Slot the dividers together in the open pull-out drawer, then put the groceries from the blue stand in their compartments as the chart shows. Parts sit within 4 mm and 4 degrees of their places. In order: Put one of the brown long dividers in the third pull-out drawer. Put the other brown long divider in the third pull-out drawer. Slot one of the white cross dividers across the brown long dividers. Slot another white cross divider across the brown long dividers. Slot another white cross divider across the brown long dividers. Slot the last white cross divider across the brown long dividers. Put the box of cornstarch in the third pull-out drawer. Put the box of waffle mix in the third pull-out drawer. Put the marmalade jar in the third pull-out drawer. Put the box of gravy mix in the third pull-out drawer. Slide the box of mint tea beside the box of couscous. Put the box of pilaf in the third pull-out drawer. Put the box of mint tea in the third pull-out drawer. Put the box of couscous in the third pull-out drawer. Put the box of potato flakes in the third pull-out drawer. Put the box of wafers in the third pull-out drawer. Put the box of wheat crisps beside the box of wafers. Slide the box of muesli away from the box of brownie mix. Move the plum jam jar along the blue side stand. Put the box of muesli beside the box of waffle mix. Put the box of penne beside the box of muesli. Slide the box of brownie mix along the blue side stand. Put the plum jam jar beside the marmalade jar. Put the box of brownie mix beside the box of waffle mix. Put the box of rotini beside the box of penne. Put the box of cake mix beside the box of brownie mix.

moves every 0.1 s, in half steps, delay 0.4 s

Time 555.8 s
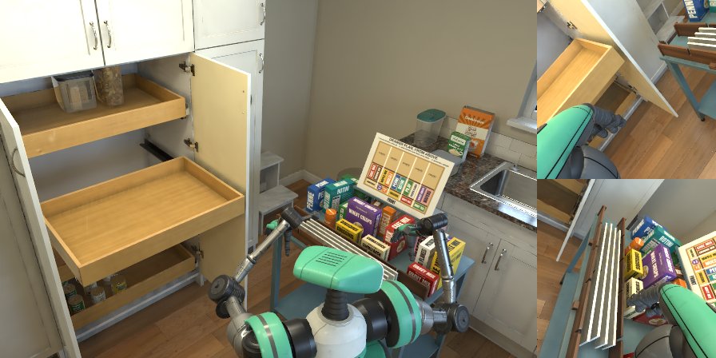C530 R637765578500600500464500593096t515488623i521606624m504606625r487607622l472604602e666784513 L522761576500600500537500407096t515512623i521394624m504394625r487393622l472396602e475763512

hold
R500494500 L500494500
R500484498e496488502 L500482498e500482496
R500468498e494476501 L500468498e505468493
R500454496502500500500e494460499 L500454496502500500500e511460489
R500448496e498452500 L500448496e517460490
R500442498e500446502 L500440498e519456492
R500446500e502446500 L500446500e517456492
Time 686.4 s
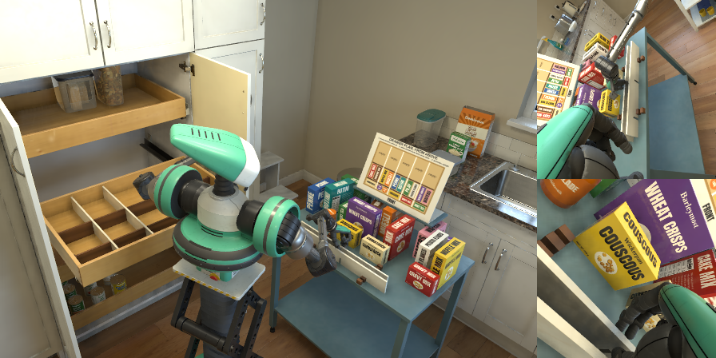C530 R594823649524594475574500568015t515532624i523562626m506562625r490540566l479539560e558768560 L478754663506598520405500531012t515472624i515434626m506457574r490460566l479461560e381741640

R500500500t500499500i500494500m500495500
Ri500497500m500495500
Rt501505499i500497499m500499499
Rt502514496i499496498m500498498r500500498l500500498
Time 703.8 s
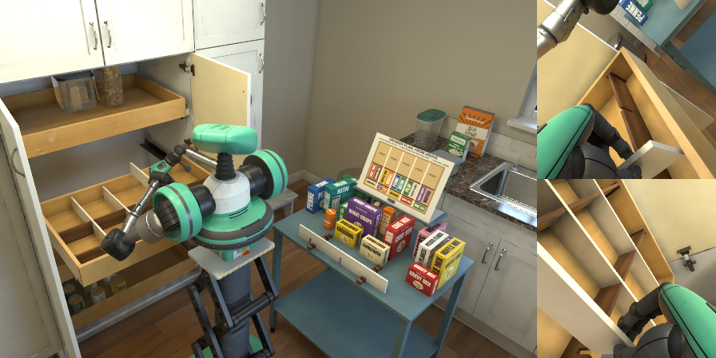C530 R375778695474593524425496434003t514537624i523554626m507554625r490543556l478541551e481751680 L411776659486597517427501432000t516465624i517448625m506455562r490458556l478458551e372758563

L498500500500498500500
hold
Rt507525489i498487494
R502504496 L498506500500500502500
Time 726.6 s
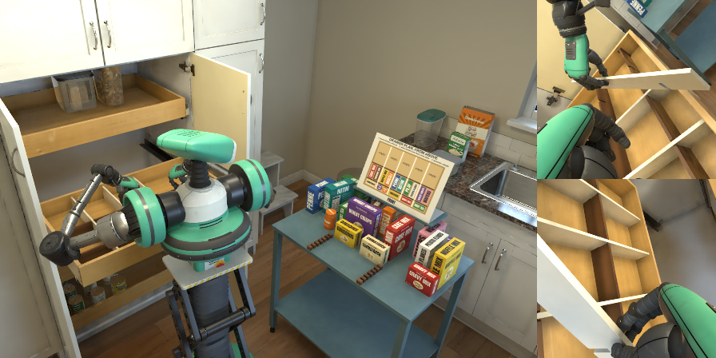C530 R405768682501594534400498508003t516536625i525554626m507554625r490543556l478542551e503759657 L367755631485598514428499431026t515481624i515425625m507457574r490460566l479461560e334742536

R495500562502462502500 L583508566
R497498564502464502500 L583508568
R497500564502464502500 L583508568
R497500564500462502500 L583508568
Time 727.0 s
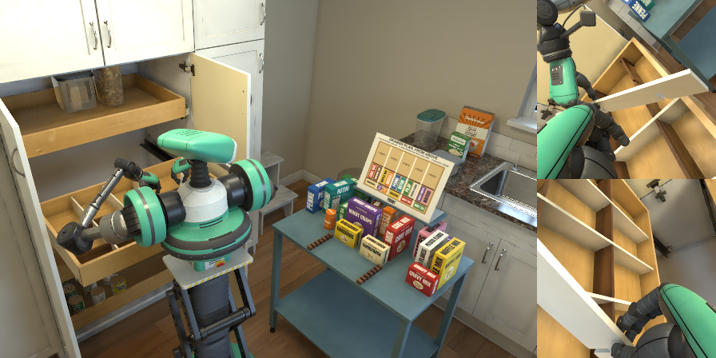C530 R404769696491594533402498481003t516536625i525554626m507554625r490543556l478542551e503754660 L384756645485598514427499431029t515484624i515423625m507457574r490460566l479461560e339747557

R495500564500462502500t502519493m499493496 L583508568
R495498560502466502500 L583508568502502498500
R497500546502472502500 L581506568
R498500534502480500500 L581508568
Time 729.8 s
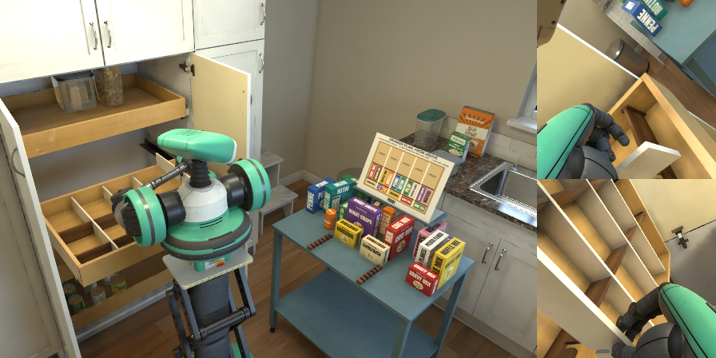C530 R400776727475594523424495436003t516537625i525554626m507555625r490543556l478542551e477737669 L438775687487598516425501433029t515484624i515423625m507457574r490460566l479461560e370737601

Lt500496500i500504500
Lt500496500i500504500
Lt500496500i500504500
Lt500496500i500504500
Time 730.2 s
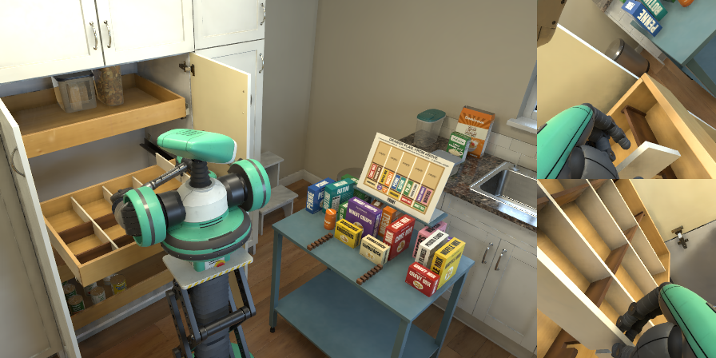C530 R400776727475594523424495436003t516537625i525554626m507555625r490543556l478542551e477737669 L438775687487598516425501433020t515477624i515428625m507457574r490460566l479461560e370737601

Lt500496500i500504500
Lt500496500i500504500
Lt500496500i500504500
Lt499496500i500504500
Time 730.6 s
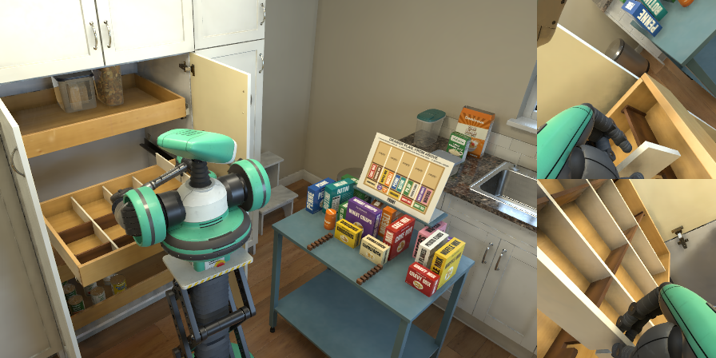C530 R400776727475594523424495436003t516537625i525554626m507555625r490543556l478542551e477737669 L438775687487598516425501433013t515473624i515433625m507457574r490460566l479461560e370737601

Lt499496500i500505500
Lt499496500i500505500
Lt500495500i500505500
Lt500495500i500505500
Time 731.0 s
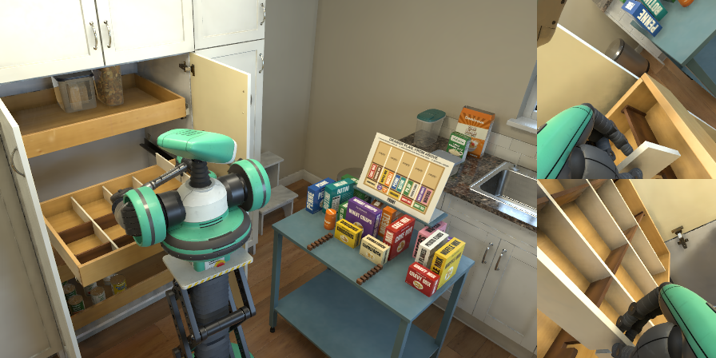C530 R400776727475594523424495436003t516537625i525554626m507555625r490543556l478542551e477737669 L438775687487598516425501433005t515467624i516438625m507457574r490460566l479461560e370737601

Lt500499500i500502500
Lt501491496i502510496m500500499r500500499l500500499
Lt502482493i503518492m500500497r500500497l501500497
Lt503476489i504523489
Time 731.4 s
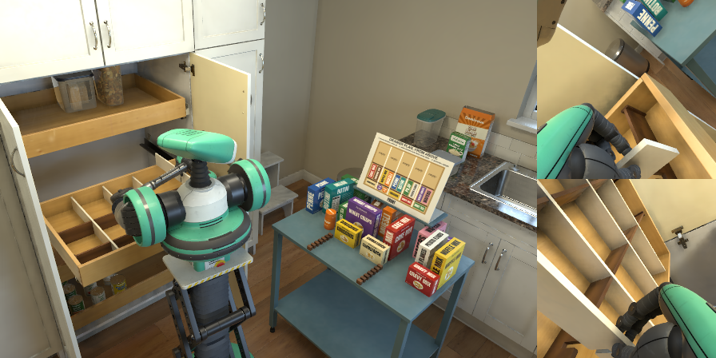C530 R400776727475594523424495436003t516537625i525554626m507555625r490543556l478542551e477737669 L438775687487598516425501433000t515464625i516443626m507457574r490460566l479461560e370737601

Li504521490m500500497r500500497l501499497
Ri496489495m499493497 Li504522490m500500497r500500497l501499497
Lm500500497r500500497
Lm500500497r500500497l500500498
hold
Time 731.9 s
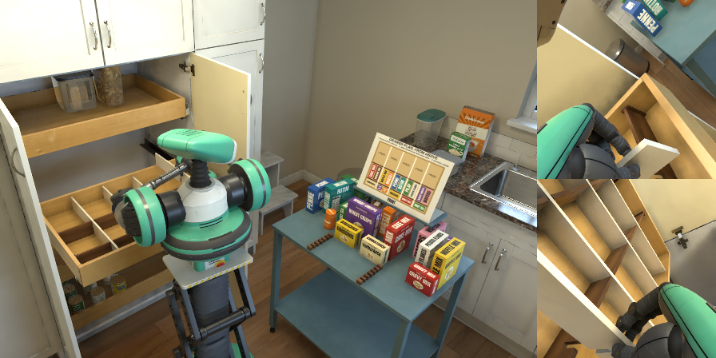C530 R400776727475594523424495436003t516537625i525554626m507555625r490543556l478542551e477737669 L438775687487598516425501433000t515462624i516445625m507457572r490460564l479461557e370737601

Lt503478491i504523489m500500497r500499497l500500498
hold
Lm500500497l500499498
R502500496t502516494i499491497m499494498 Lm500499498r499499498
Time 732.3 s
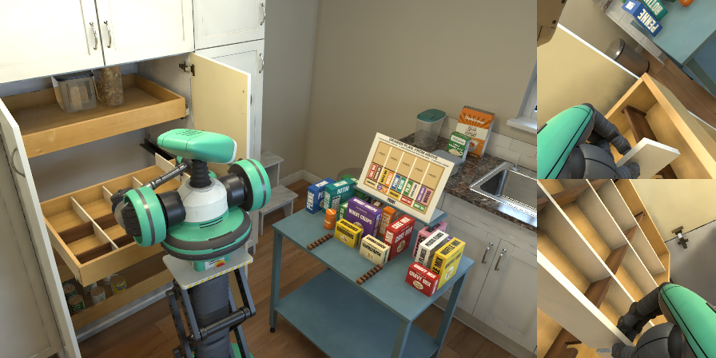C530 R400776727475594523424495436003t516536625i523554626m507555625r490543556l478542551e477737669 L438775687487598516426501433000t515462624i517445625m507456567r490460560l479460554e370737601

R507500491t501514495i499492497m499495498
R514502487t501513495i499493497
R516504484t502512496m499496498 Lm500499499r500498499l500499499
R514504486t503511497i499494498
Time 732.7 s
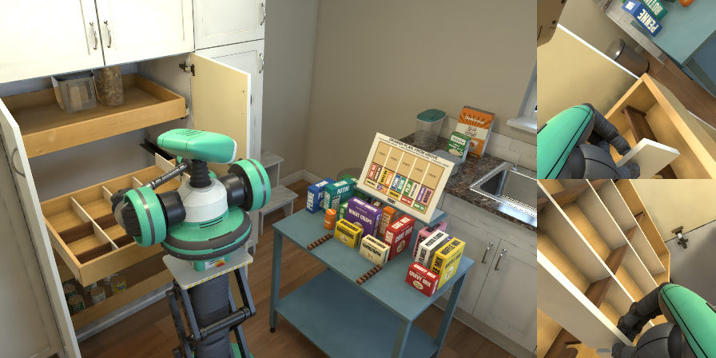C530 R400776727475594523424495436003t516536625i523554626m507555625r490543556l478542551e477737669 L438775687487598516426501433000t515462624i516445625m507456564r490459557l479460552e370737601

R509504491500500498500t505511497
hold
Rt505511497
Rt505510497 L494498503
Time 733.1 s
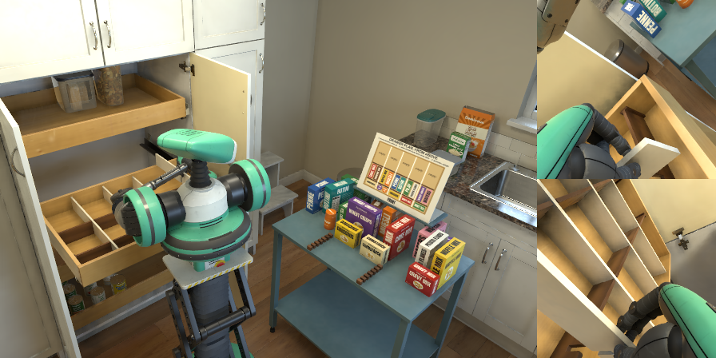C530 R402777724474594523424495436004t513536624i524554626m506555626r490543556l478542551e482741668 L439775686487598516425501434000t516462624i516445625m507455563r490457556l478458551e370738601

R504504498500502500500t505516494i498492497m500494497r500499501l501500501 L494500501502500500500
R504506496502504500500t506524490i497488495m500490495 L494506499504502500500
R509508493t506526489i496486494m499489494l500500501 L496508496
R513506489 L501504490
R516504486500500498500r500501499l500500499 L503500490502500502500t501477490
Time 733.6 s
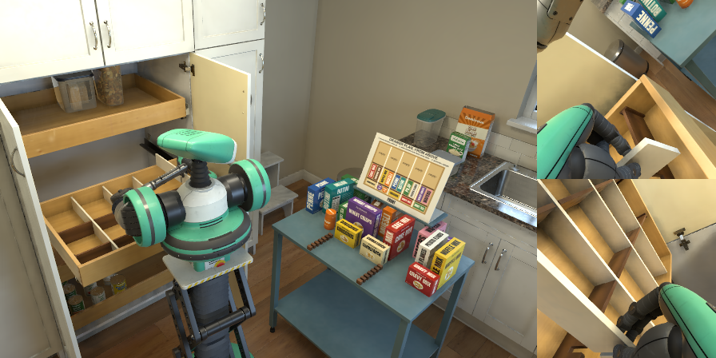C530 R402777724475594523424496436004t514536625i524554626m506555626r490543556l478542551e482741668 L439775686487598516425501434000t516462624i516445625m507455563r490457556l478458550e370738601

R514504486 L505500491
R509508491498500498500 L503502494498500500500
R502514498496500498500 L494506501
R500514500 L493506505498500498500
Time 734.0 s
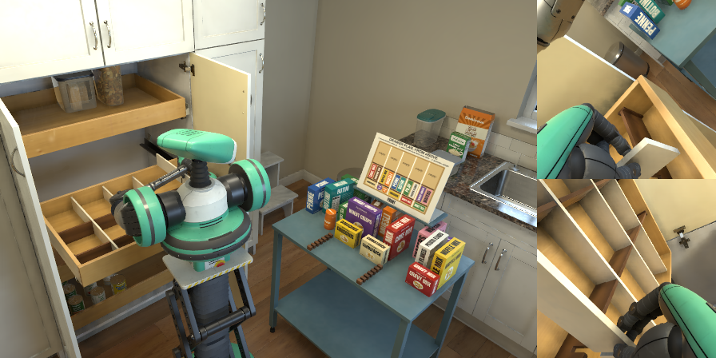C530 R404777723475593525422496437003t514537624i523554626m505555625r490542557l478542552e486744667 L440776685487598518424502435000t516462624i516445625m507455563r490457556l478458550e369739600

R502508498498500498500 L494504503
R502500496
L496500502
hold
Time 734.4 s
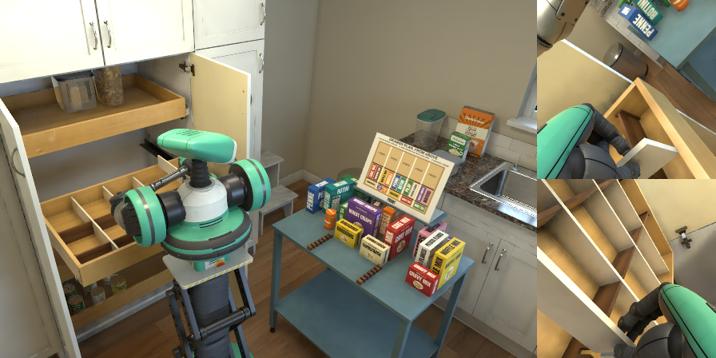C530 R404779722476594524422496437003t513537624i523554626m505555625r490543556l478542551e486744667 L440777684488598517424502435000t515462624i516445625m507455563r490457556l478458550e369739600

R504506496 L496508502500498502500
R504516496502498502500 L498522500502498504500
R504528496 L498534500
R504536496 L498540502
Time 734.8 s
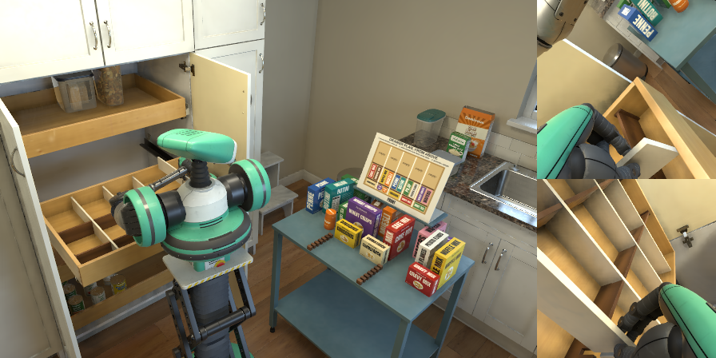C530 R404780722476594524422496437003t513537624i523554626m505555625r490543556l478542551e485744667 L440777684489598517424502435000t515462624i516445625m507455563r490457556l478458550e369740600

R502536496 L496538502
R502532496 L496534502
R502532498 L496532502
R502534498 L496534502
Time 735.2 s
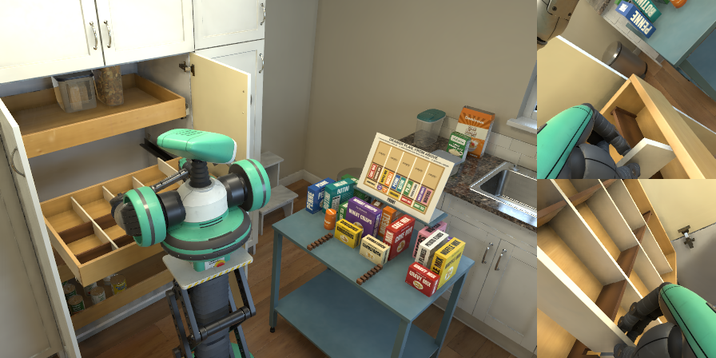C530 R404783722475594524423496437003t513537624i523554626m505555625r490543556l478542551e486746666 L440781684487598517424502435000t515462624i516445625m507455563r490457556l478458550e370741599

R500536496 L496538502
R500538498 L496538502
R500530498 L496530502
hold
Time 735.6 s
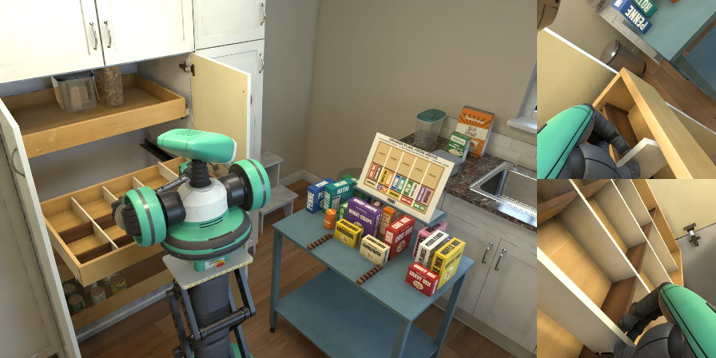C530 R405790722475594524423496437003t513537624i523554626m505555625r490543556l478542551e485747665 L441788684487598517424502435000t515462624i516445625m507455563r490457556l478458550e371744598

R502504496 L496504502
hold
hold
hold
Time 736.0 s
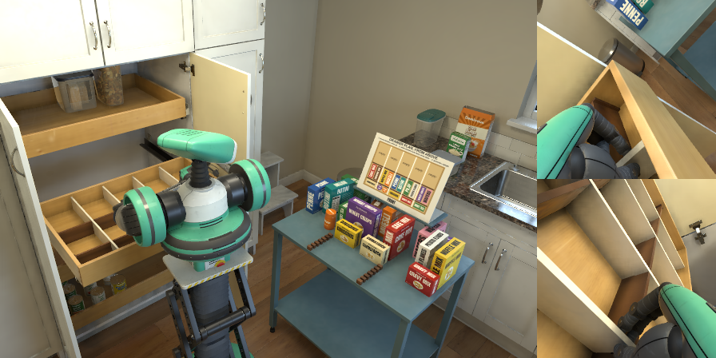C530 R405797722475594524423496437003t514537624i523554626m505555625r490543556l478542551e484749664 L441795684487598517424502434000t515462624i516445625m507455563r490457556l478458550e372747597

R500502498t504513495i499493497m500494497 Lt500488496i502512495
Rt499500500i500499500m500499500 Lt501500500i500501500
Rt500499500i500501500m500501500 Lt500501500i500499500
Rt500499500i500502500m500502500 Lt500501500i500499500
Rt501499500i499503500m500503500 Lt500502500i500499500
Rt501498500i499503500m500503500 Lt500503500i500498500
Rt501493500i500510500m500508500r500498503l500499503 Lt499508500i499491499m500502503r500502504l500501503
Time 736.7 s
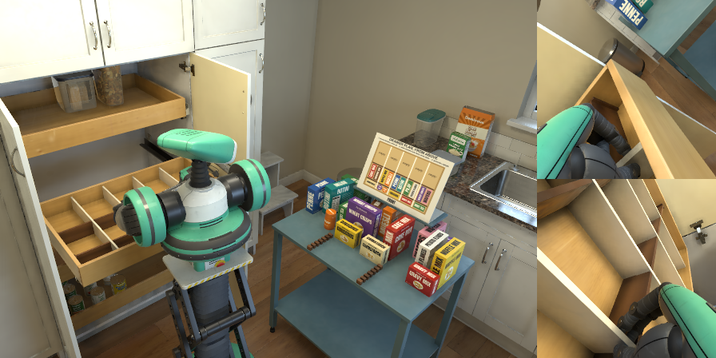C530 R405798722475594524423496437004t513536624i523554626m505555626r490543556l478542551e484749664 L441795684487598517424502435000t515463624i516444625m507455563r490457556l478458550e372747597

Rt501493500i501510500m500508500r500499503 Li499490499m500501504
Rt501495500i501507500m501506500r500498506l501498506 Li499493500m500501507r500502507l501502506
Rr500500504 Li500498500r500500504l501501503
Rt501500500r500499503l500500503 Lt500501500m499500502r500500504
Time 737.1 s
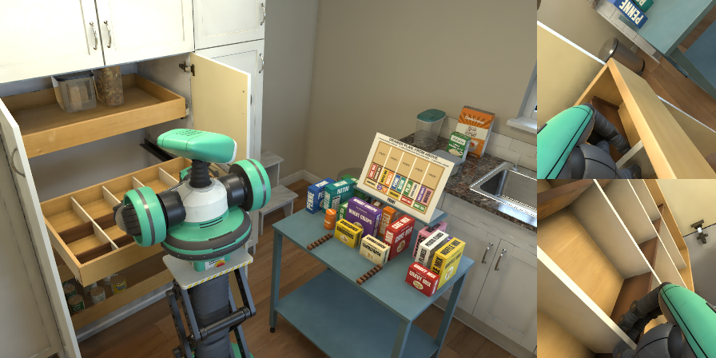C530 R405798722475594524423496437009t513533624i523557626m505558626r490543556l478542551e484749664 L440796684487598517425502434002t516465624i516442626m507455563r490457556l478458550e372747597

Rr500500502l500500502 Li500501500m499500502l500500502
Rr500500502 Lm500500502r500500502
Rr500500502 Lm500500502r500500502
Rr500500502l501500501 Lm500500502l500500502
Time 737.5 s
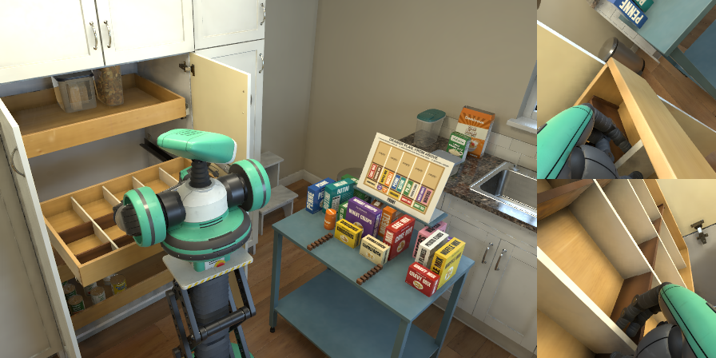C530 R405798722475594524423496437024t514527624i523566626m506566626r490541562l479539556e484749664 L440796684487598517425502434013t515472624i515433625m507456569r490459562l479460556e372747597

Lm500500502r500501501
Rr500499501l500500501 Lm500500502
Rr500499501 Lm500500502
R500486500 L500488498
R502466500 L500468498
R505442495 L494446497500498500500
R512424485502504500500 L485430492500494500500e475470503
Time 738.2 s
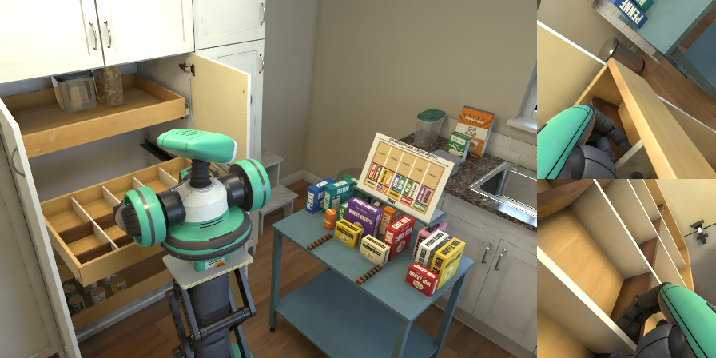C530 R405798722475594524423496437024t515527624i523566626m506566626r490540566l478539559e484749664 L440796684487598517425502434013t515472624i515433625m506457574r490460566l478460559e372747597

R524420469504508500500 L464436484498484498500
R541428444506512503500 L439460471498474496500
R553438428508514503500e611518481 L420484462497466494500
R556440420510516503500 L414490460497464494500
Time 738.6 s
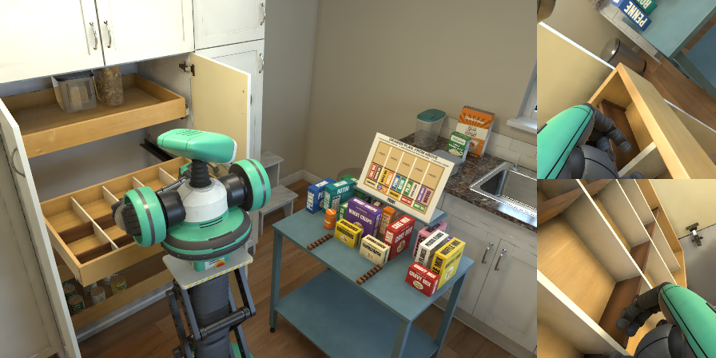C530 R405790721475594525423496437024t515527624i523566626m506566626r490540566l478539559e486748665 L439788684487598517425502434012t515472624i515433625m506457574r490460566l478460559e371745598

R556440420510516503500 L414490460497464494500
R554442420508516503500 L414490460497464494500
R553442422508516503500 L414492460496462496500
R553444424508516503500 L414490462496462496500
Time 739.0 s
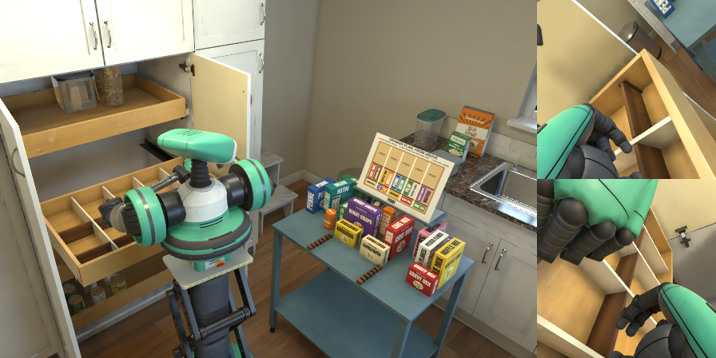C530 R413775710476592532417498444024t515527624i523566626m506566626r490540566l478539559e502751663 L426781678487598514439503420013t515472624i515433625m506457574r490460566l478460559e361743592

R546450431508514503500 L414492462497464494500e458494445
R537460446506510503500 L412490461499464494500
R522474466502506500500 L412490460497464494500
R510488487500504500500 L414490460496464496500
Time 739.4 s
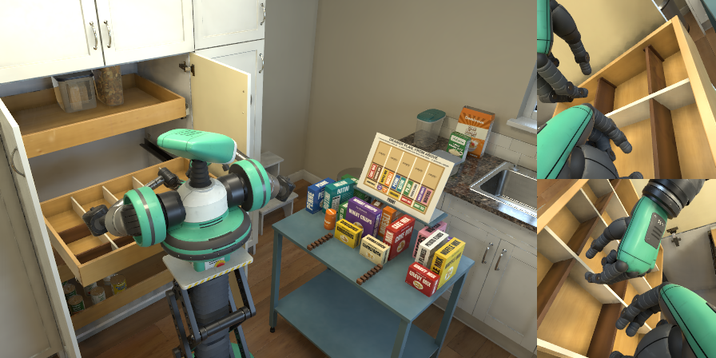C530 R424762694478589541412500453024t515527624i523566626m506566626r490540566l478539559e522749657 L409779670489599509462504407013t515472624i515433625m506457574r490460566l478460559e350745581

R502498498 L414492462496464496500
L414492462497464494500
L414490462497462494500
L414488462497462494500
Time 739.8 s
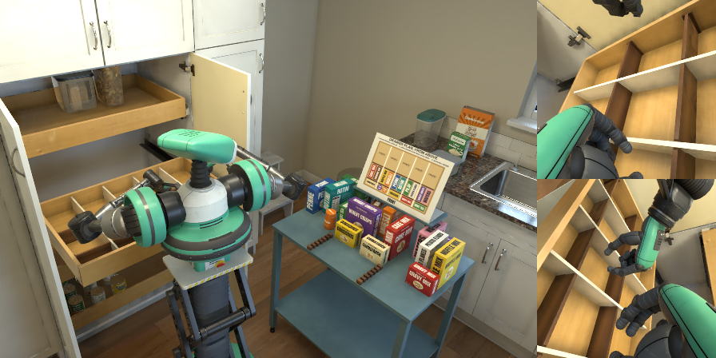C530 R430755684480587546409500459024t515527624i523566626m506566626r490540566l478539559e534744653 L391777662492600505487504401013t515472624i515433625m506457574r490460566l478460559e342744569

L414490462496464496500e480478449
L416492460496466496500
L427490467498470496500
L443494473498476496500
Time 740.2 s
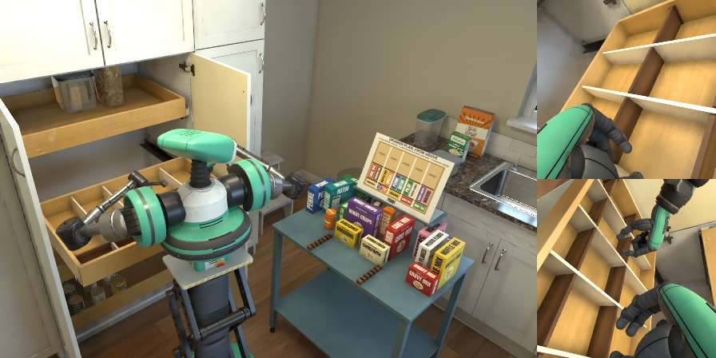C530 R431755684480587545408500460024t515527624i523566626m506566626r490540566l478539559e535743653 L373775654495600502514503401013t515472624i515433625m506457574r490460566l478460559e337743557

L464494484498484498500
L483498492
hold
hold
